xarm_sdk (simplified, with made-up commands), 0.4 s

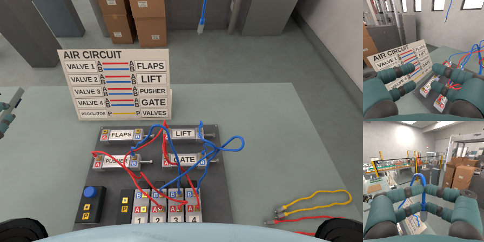R 518 -171 1616, 59 80 -7, 80 -59 1, 0, tips 19 -7 109, 19 8 109, -19 10 107, -19 -10 108. L 374 401 1164, 67 -71 -21, -73 -68 1, 26, tips 19 21 109, 19 -21 109, -19 -21 109, -19 21 109. Base. Head 0 57. Camera 122 2 1478, 54 0 -84, 0 -100 0
right.set_servo_cartesian([518.2, -171.4, 1616.5, 169.7, -86.1, 63.8])
right.set_gripper_position(0)
right.move_thumb(18.6, -6.6, 108.7)
right.move_index(18.6, 8.3, 108.9)
right.move_middle(-18.6, 10.2, 107.4)
right.move_ring(-18.6, -10.3, 107.6)
left.set_servo_cartesian([373.9, 401.5, 1164.1, 178.1, -77.9, -45.0])
left.set_gripper_position(201)
left.move_thumb(18.6, 21.1, 109.2)
left.move_index(18.6, -21.5, 109.2)
left.move_middle(-18.6, -21.2, 108.7)
left.move_ring(-18.6, 21.2, 109.0)
base.move(0.0, 0.0, 0.0)
head.move(0.0, 57.1)

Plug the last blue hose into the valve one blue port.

right.set_servo_cartesian([519.0, -172.0, 1618.3, 172.7, -86.7, 60.3])
right.move_thumb(18.6, 2.5, 101.1)
right.move_index(18.6, -5.6, 97.9)
right.move_middle(-18.6, -1.6, 98.7)
right.move_ring(-18.6, 1.9, 98.6)
left.set_servo_cartesian([374.3, 400.5, 1164.3, 178.3, -77.8, -45.2])
left.set_gripper_position(203)
left.move_thumb(18.6, 21.7, 109.2)
left.move_index(18.6, -22.4, 108.9)
left.move_middle(-18.6, -21.0, 108.7)
left.move_ring(-18.6, 21.6, 109.0)
base.move(0.1, 0.0, 0.0)
head.move(-0.1, 57.0)
